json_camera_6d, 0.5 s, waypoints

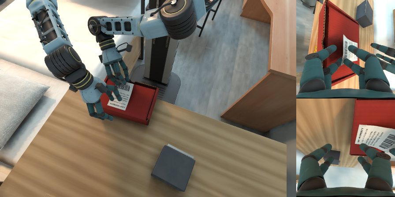R -133 32 604, 40 59 71, 29 -81 51, 65, tips 19 -40 131, 19 41 132, -19 40 131, -19 -40 131. L -110 -69 694, 31 91 26, -18 33 -93, 26, tips 18 13 131, 19 -29 132, -19 -10 132, -19 2 127. Base. Camera 699, 4 -46 -89
{"right": {"position": [-0.133, 0.032, 0.604], "rotation": [-0.872, 0.000, 0.490, 0.287, -0.810, 0.512], "gripper": 0.065, "thumb": [0.019, -0.040, 0.131], "index": [0.019, 0.041, 0.132], "middle": [-0.019, 0.040, 0.131], "ring": [-0.019, -0.040, 0.131]}, "left": {"position": [-0.110, -0.069, 0.694], "rotation": [0.934, -0.236, -0.267, -0.182, 0.327, -0.927], "gripper": 0.026, "thumb": [0.018, 0.013, 0.131], "index": [0.019, -0.029, 0.132], "middle": [-0.019, -0.010, 0.132], "ring": [-0.019, 0.002, 0.127]}, "base": [0.000, 0.000, 0.000]}

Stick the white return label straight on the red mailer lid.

{"right": {"position": [-0.132, 0.031, 0.606], "rotation": [-0.871, -0.002, 0.492, 0.291, -0.809, 0.511], "gripper": 0.065, "thumb": [0.019, -0.040, 0.132], "index": [0.019, 0.041, 0.132], "middle": [-0.019, 0.040, 0.131], "ring": [-0.019, -0.040, 0.132]}, "left": {"position": [-0.110, -0.069, 0.696], "rotation": [0.933, -0.232, -0.275, -0.186, 0.341, -0.921], "gripper": 0.026, "thumb": [0.018, 0.013, 0.131], "index": [0.019, -0.030, 0.131], "middle": [-0.019, -0.005, 0.130], "ring": [-0.019, -0.002, 0.125]}, "base": [0.000, 0.000, 0.000]}
